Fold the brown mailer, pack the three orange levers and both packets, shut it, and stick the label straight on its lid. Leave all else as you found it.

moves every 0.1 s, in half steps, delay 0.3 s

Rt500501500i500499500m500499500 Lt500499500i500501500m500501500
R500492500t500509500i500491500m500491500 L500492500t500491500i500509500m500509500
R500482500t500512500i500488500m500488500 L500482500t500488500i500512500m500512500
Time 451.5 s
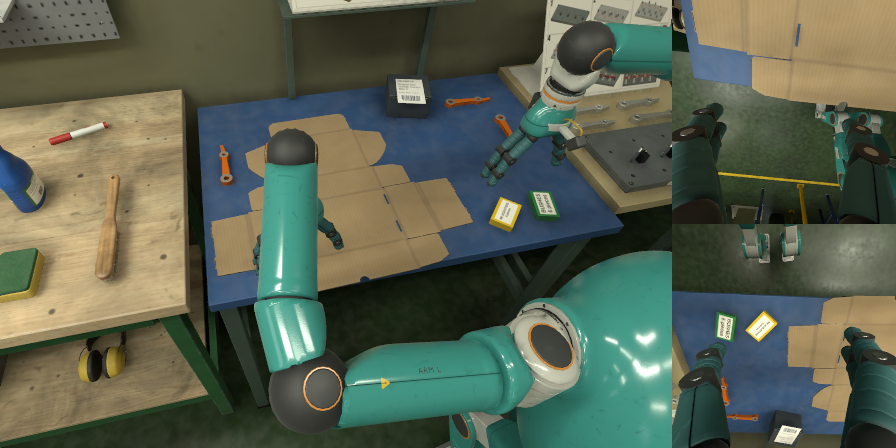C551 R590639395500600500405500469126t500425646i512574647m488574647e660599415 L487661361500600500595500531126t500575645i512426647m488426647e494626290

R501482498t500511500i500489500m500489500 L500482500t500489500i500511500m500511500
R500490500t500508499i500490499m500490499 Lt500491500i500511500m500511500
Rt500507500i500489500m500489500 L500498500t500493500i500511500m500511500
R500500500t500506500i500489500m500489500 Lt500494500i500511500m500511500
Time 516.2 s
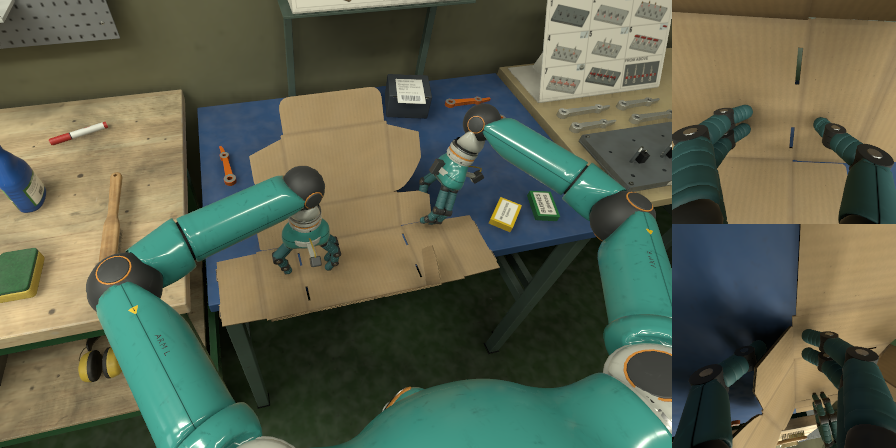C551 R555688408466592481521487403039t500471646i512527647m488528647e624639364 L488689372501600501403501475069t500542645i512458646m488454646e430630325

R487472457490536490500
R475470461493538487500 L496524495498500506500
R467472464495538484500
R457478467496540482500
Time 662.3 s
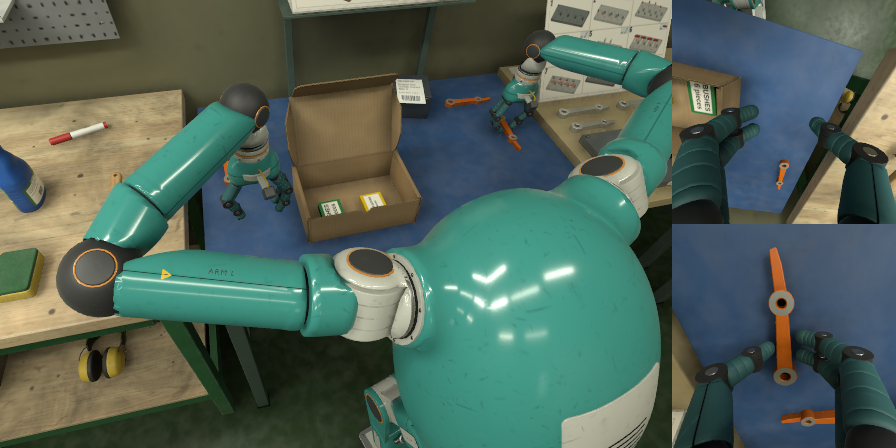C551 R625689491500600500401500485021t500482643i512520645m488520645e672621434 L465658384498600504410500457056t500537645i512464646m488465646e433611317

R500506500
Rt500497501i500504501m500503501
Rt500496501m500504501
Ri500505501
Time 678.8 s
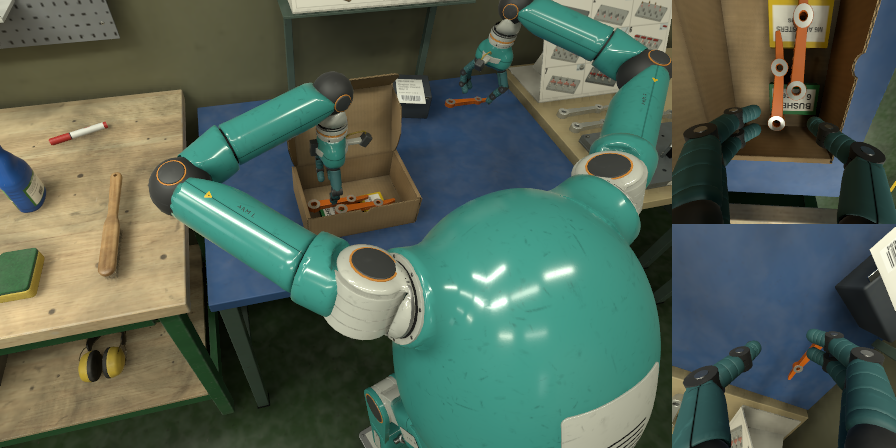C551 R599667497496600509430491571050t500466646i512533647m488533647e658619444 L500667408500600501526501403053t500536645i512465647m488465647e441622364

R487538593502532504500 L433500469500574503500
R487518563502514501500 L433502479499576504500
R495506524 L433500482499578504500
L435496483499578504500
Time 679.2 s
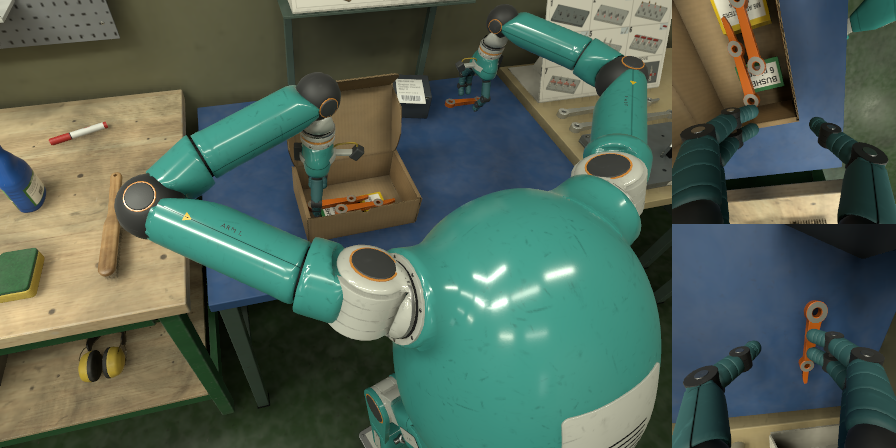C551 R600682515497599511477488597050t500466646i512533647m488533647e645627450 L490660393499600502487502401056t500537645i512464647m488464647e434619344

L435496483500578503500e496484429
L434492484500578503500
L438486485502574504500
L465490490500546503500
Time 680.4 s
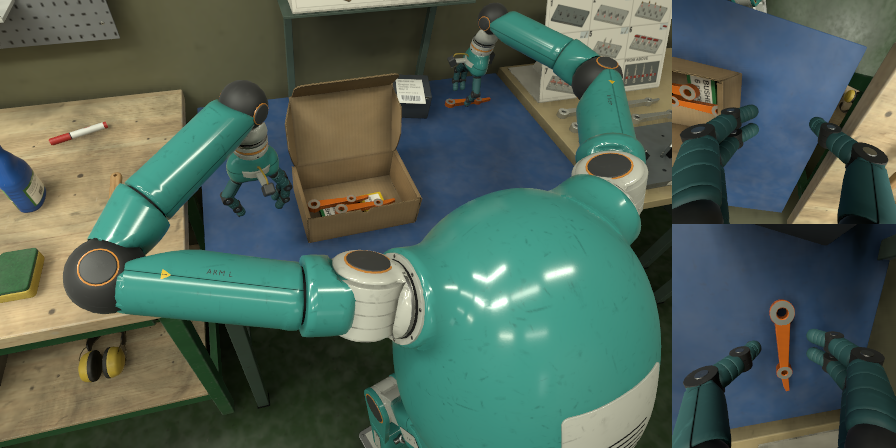C551 R599684520498599512480488597049t500466646i512532647m488533647e642628451 L465658386498600505410500457056t500537645i512464647m488463647e432615320

Rt500508498i500494499m500494499
Rt500515495i500488497m500488497
Rt500521493i500484496m500484496
Rt500496502i500501501m500501501
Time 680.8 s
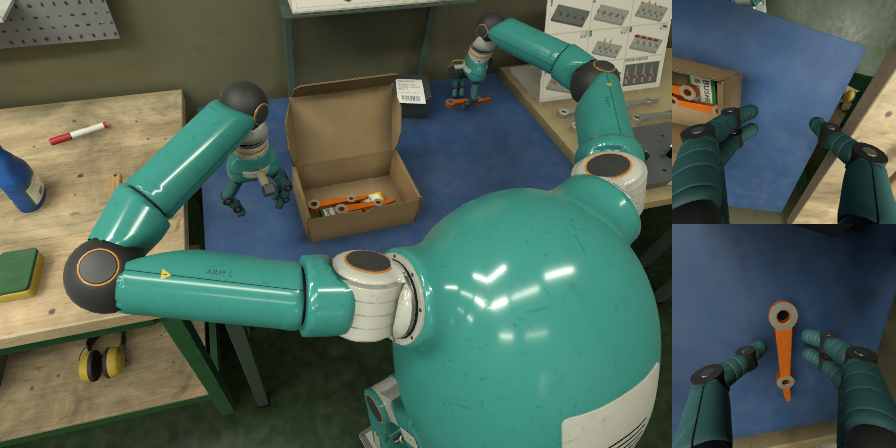C551 R599688521498599512480488597037t500473646i512527647m488527647e642630452 L465658386498600505410500457056t500537645i512464647m488463647e432615320

R500502500t500489504i500507502
R500506500t500485504i500509502m500509502
Rt500494501i500505501m500504501
Rt500495501i500502500
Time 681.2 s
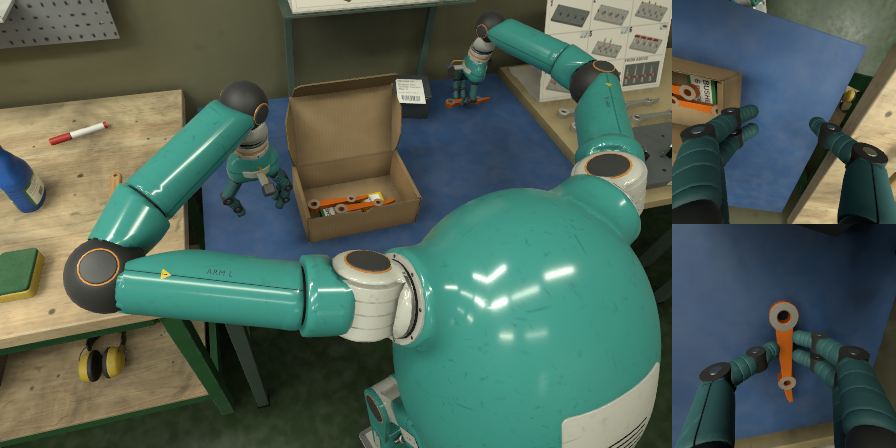C551 R599689521498599512480488597013t500486642i512517645m488516644e642630452 L465658386498600505410500457056t500537645i512464647m488463647e432615320

Rt500495501
Rt500494502i500499500
Rt500500501i500496500m500495500
R501500498t500502501i500495500
R501496498t500503501i500495500m500494500
R500494500t500504501i500495500m500494500
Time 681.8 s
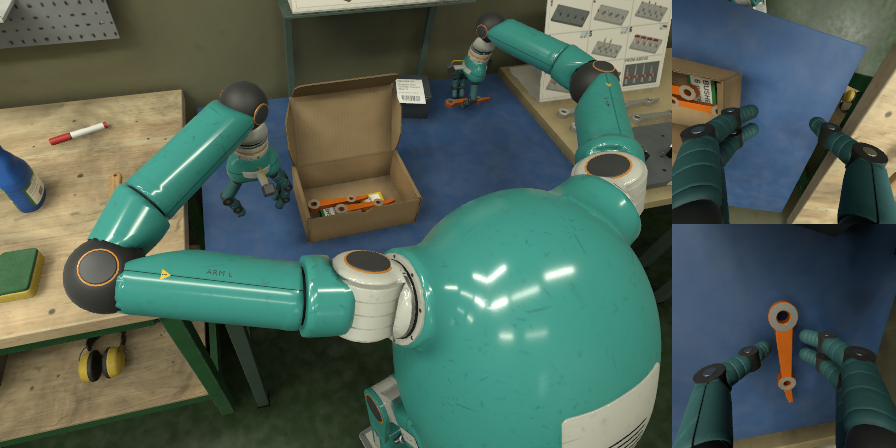C551 R599689521498599512480488597031t500477644i512525646m488525647e642630452 L465658386498600505410500457056t500537645i512464647m488463647e432615320

Rt500505500i500495500m500495500
Rt500505500i500495500m500494500
Rt500506500i500495500m500494500
Rt500505500i500495500m500494500
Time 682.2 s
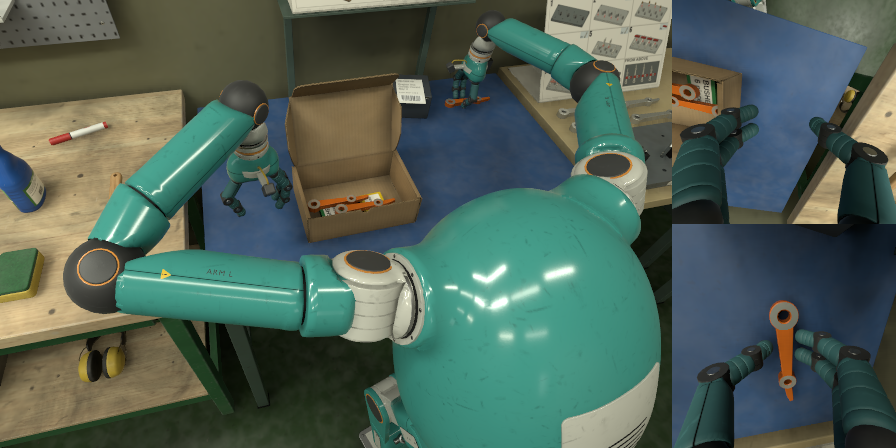C551 R599688521498599512480488597021t500480646i512519647m488518647e642630451 L465658386498600504410500457056t500537645i512464647m488463647e432615320

Rt500501500i500495500m500499500
Rt500509496i500493498m500492497
R500498500t500519491i500486494m500484493
R500482500t500527485i500481490m500479489
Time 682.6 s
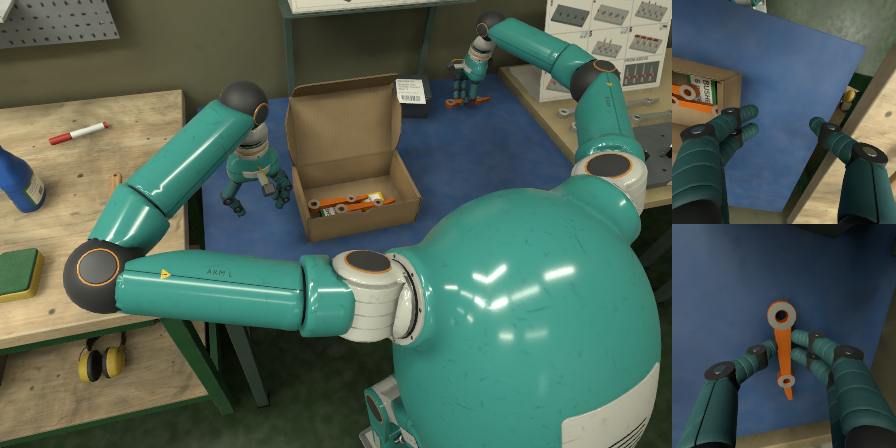C551 R599688521498599512480488597013t500485646i512515647m488514648e642630451 L465658386498600505410500457056t500537645i512464647m488463647e432615320

R500468500t500525486m500480490
R500474500t500520489i500483492m500481491
Rt500518490
Ri500481491m500479490
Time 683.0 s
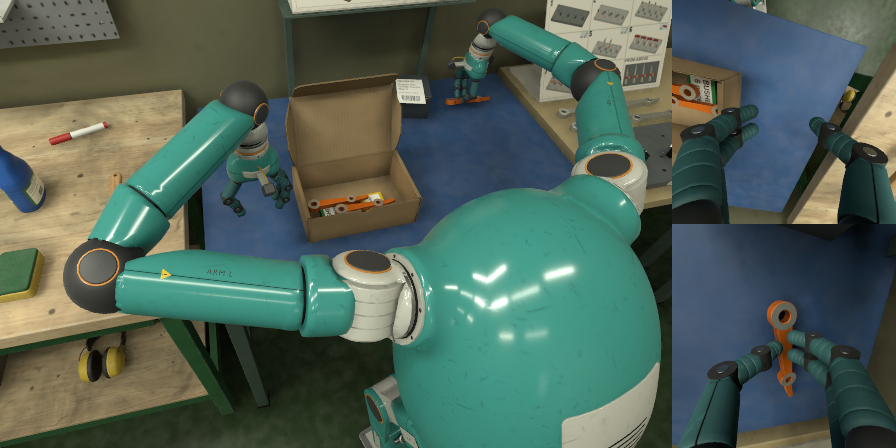C551 R599686521498599512480488597003t500492643i512512646m488511646e642629451 L465658386498600504410500457056t500537645i512464647m488463647e432615320

hold
hold
R500502500
R500506500
R500510500
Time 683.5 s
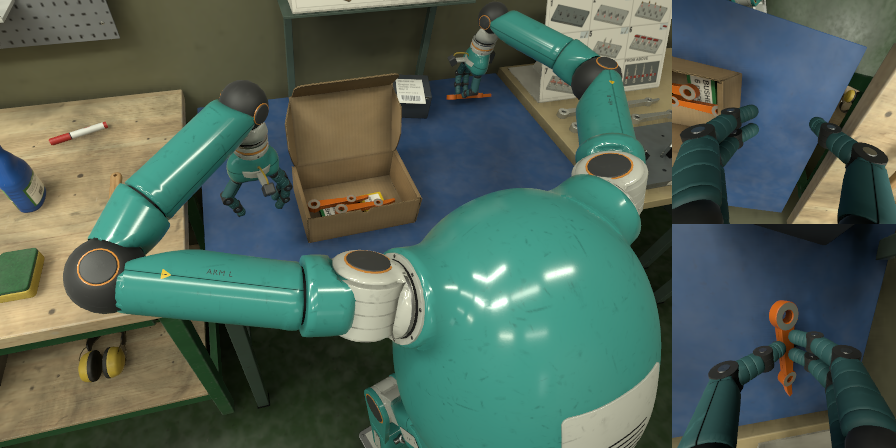C551 R599683521498599512480488597002t500493642i512513646m488512647e642628451 L465658386498600505410500457056t500537645i512464647m488463647e432615320

R500510500
R500508500
R500508500
R498510499
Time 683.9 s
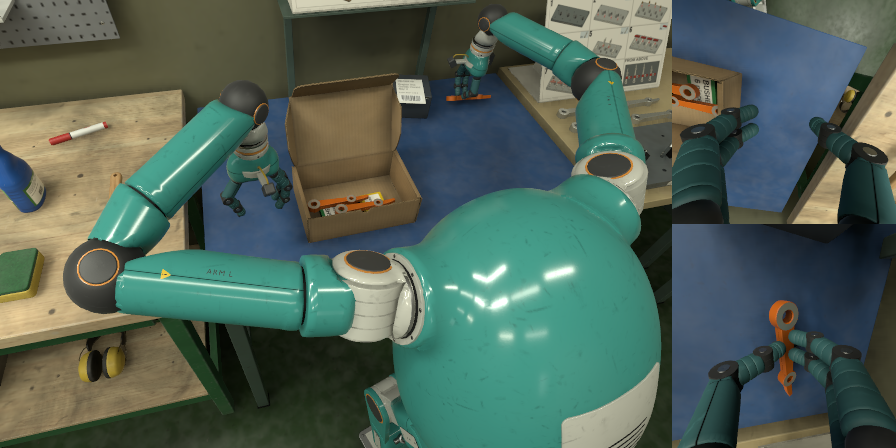C551 R599685521498599512480488597002t500493642i512513646m488512647e642628451 L465658386498600505410500457056t500537645i512464647m488463647e432615320

R498510499
R500510500
R500510500
R500500500
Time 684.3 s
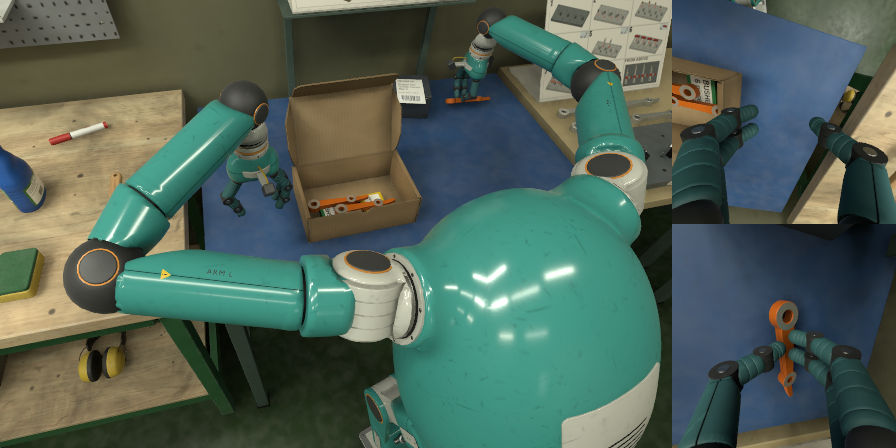C551 R599687520498599512480488597002t500493642i512513647m488512647e642630451 L465658386498600505410500457056t500537645i512464647m488463647e432615320

hold
hold
hold
hold
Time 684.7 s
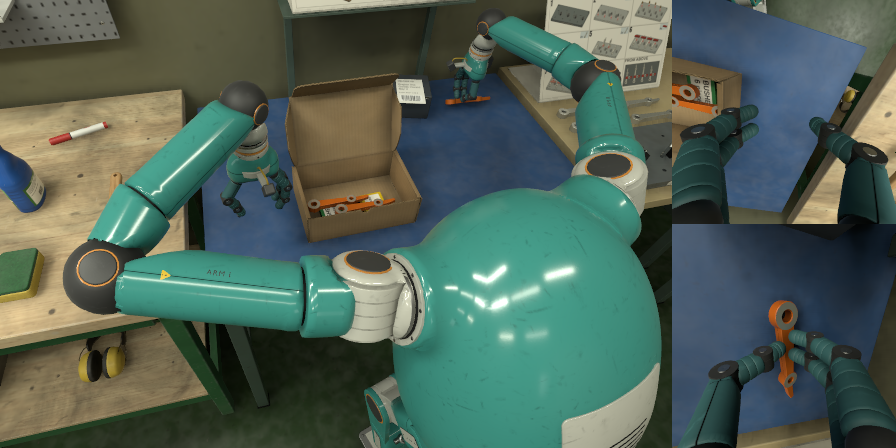C551 R599687520498599512480488597002t500493642i512513647m488512647e642630451 L465658386498600504410500457056t500537645i512464647m488463647e432615320

hold
Rt500516492i500482492m500481491
Rt500503498i500493496m500493495
Rt500485503i500509499m500509499
Rt500477504i500516500m500516500
Rt500475503i500519500m500519500
R500498500t500485502i500512501m500513501
Rt500494500m500506500
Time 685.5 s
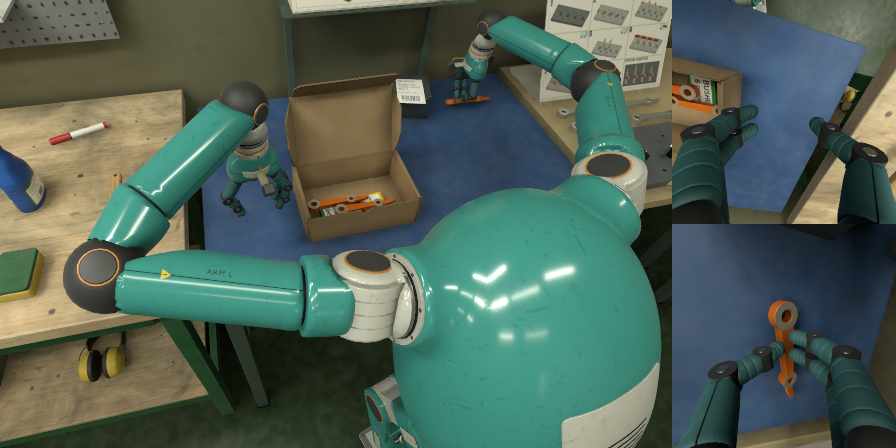C551 R599687520498599512480488597005t500491642i512514646m488513646e642630451 L465658386498600505410500457056t500537645i512464647m488463647e432615320

hold
hold
hold
Ri500499500
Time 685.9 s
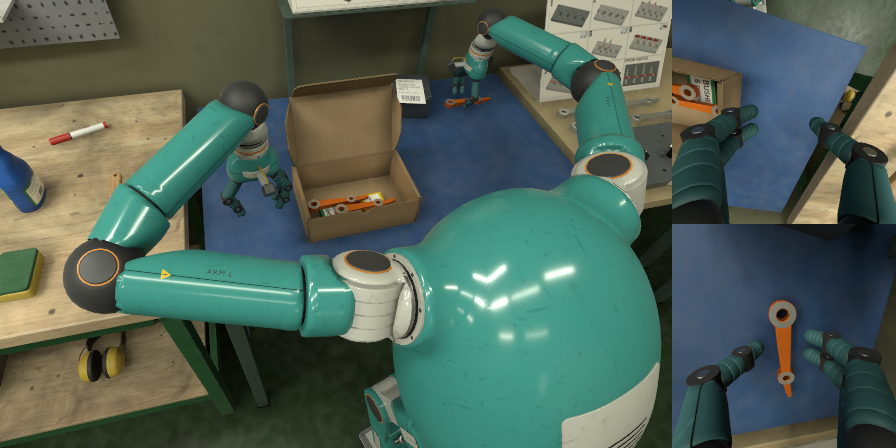C551 R599687520498599512480488597044t500469645i512530647m488530647e642630451 L465658386498600505410500457056t500537645i512464647m488463647e432615320

R502498501
hold
R500498503496500499500
R500498503488500499500
R500498503487500497500
R502498504488500499500
R503498502491500498500
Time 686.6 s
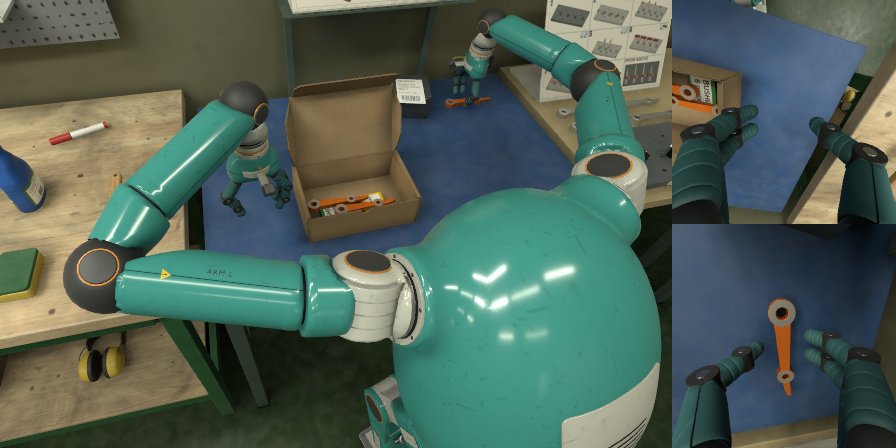C551 R599686521498599511480489597044t500469645i512530647m488530647e641629452 L465658386498600505410500457056t500537645i512464647m488463647e432615320

R502498501491500498500
hold
hold
hold
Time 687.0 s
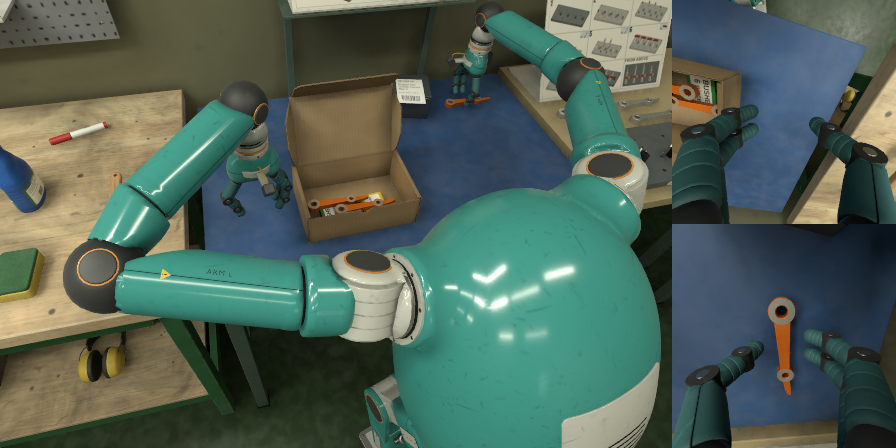C551 R599686521499600502480498598044t500469645i512530647m488530647e635630454 L465658386498600504410500457056t500537645i512464647m488463647e432615320

hold
R499510502t500502500i500497500m500498500
R497518500500498500500t500505500i500495500m500495500
R497522500
R497516500t500501500i500499500m500499500
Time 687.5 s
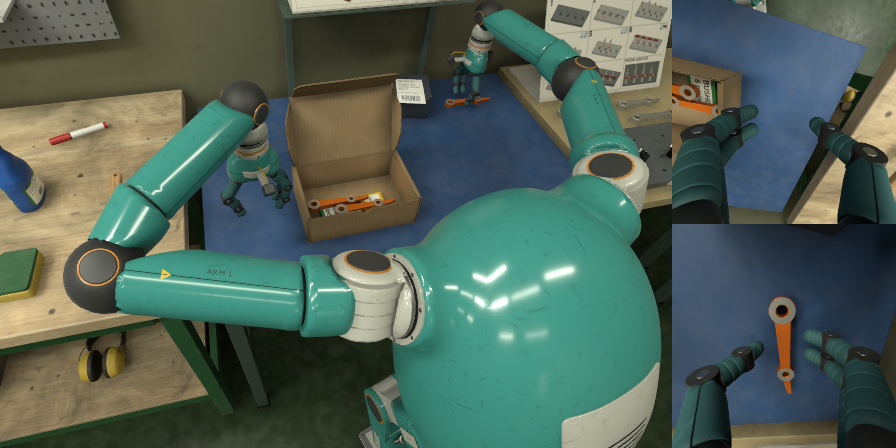C551 R599686521500600500480500598044t500469645i512530647m488530647e632630454 L465658386498600505410500457056t500537645i512464647m488463647e432615320

R500508500t500506499i500495499m500495499
R500504500t500513496i500489497m500490497
Rt500518494i500486496m500486496
Rt500497501i500502501m500502501
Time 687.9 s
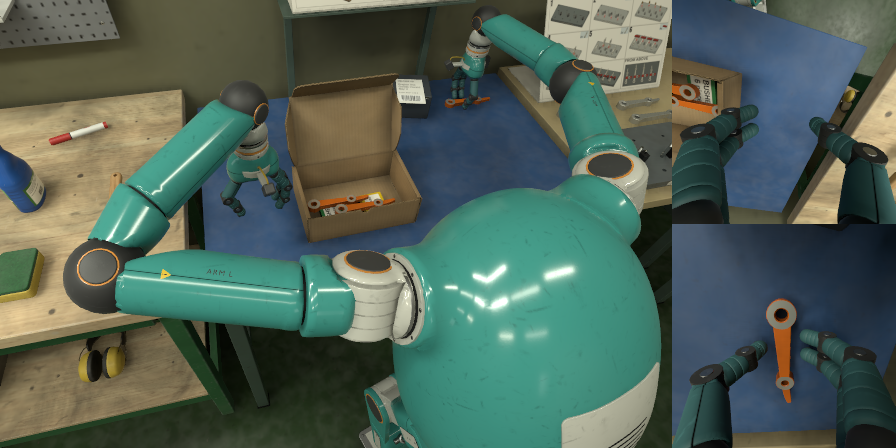C551 R599689521500600500479500598036t500473645i512525646m488526646e632631454 L465658386498600505410500457056t500537645i512464647m488463647e432615320

hold
R498502499t500487504i500510503
R500506500t500493502i500508502m500506502
R500508500i500507501m500504501
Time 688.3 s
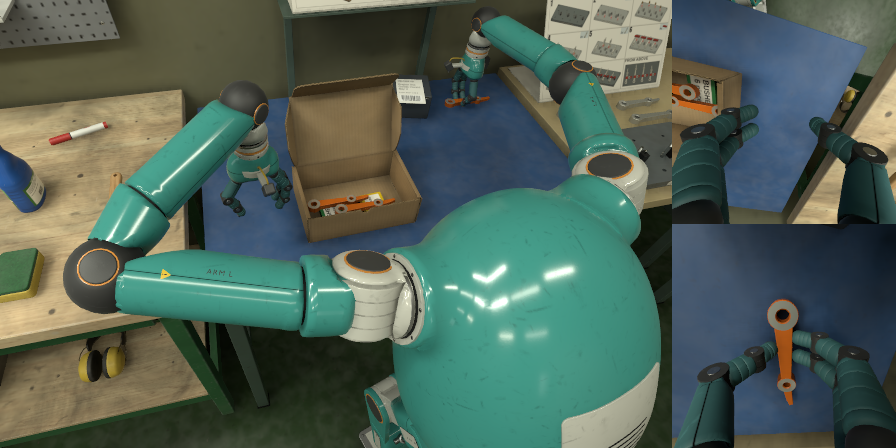C551 R599690521500600500479500598019t500482643i512517645m488518645e632632454 L465658386498600504410500457056t500537645i512464647m488463647e432615320

Ri500506501m500504501
R500510500t500496501
Rm500504501
Rt500502501i500499501m500498501
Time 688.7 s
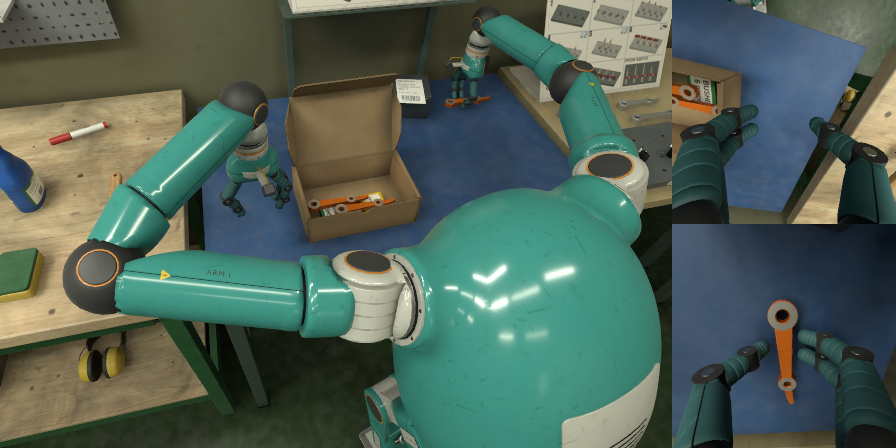C551 R599689521499600500479500598032t500475645i512525646m488524646e632632454 L465658386498600505410500457056t500537645i512464647m488463647e432615320

R500504500t500504501i500496501m500496501
R500500500i500495500m500496500
Rt500506500i500494500m500494500
Rt500506500i500493500m500494500
Rt500506500i500494500m500495500
Rt500506500i500494500m500494500
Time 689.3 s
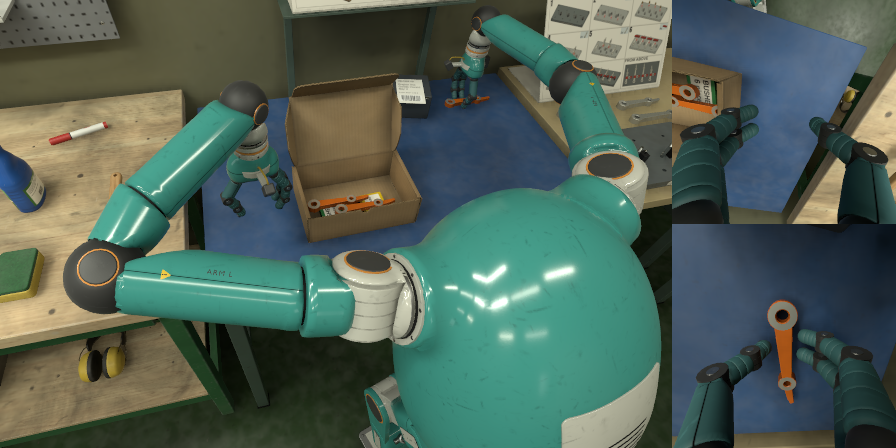C551 R599689521500600500479500598026t500478646i512522647m488520647e632631454 L465658386498600504410500457056t500537645i512464647m488463647e432615320

Rt500506500i500494500m500494500
Rt500506500i500494500m500494500
Rt500506497i500495498m500496498
R502500501t500516492i500488494m500488494
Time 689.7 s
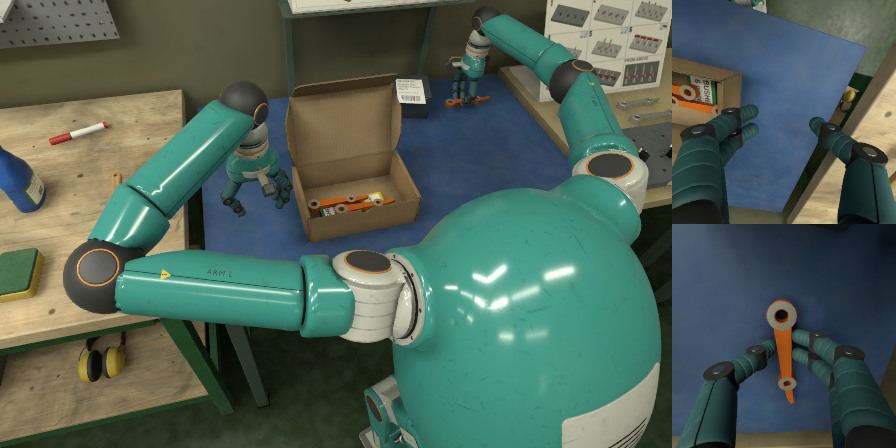C551 R599689521500600500479500598015t500484646i512516647m488515647e632631454 L465658386498600505410500457056t500537645i512464647m488463647e432615320

R502484501t500524487i500481491m500482491
R500466500t500526485i500480490m500480490
R498470499t500526486i500479491m500480491
R500488500
Rt500525487
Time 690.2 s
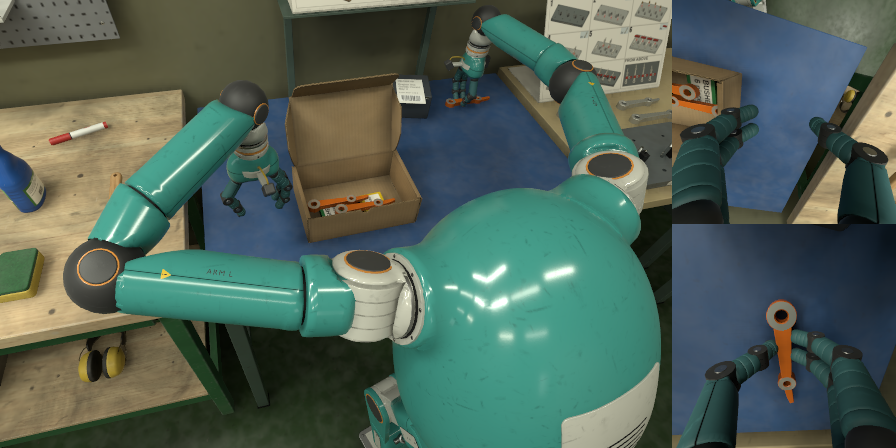C551 R599688521500600500479500598011t500486645i512514647m488514646e632631454 L465658387498600504410500457056t500537645i512464647m488463647e432615320

hold
R501500496
R507498468
R516498437
